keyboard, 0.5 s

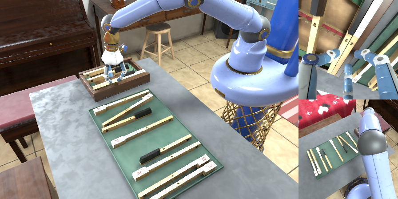R -166 590 840, -7 100 -2, 50 2 -86, 33, tips 0 -28 147, 20 12 147, -20 12 146. Base. Camera 675, 0 65 76, 100 0 0

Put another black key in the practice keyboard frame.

> d63 r20 s84 l1 x3 thumb 0 2 0
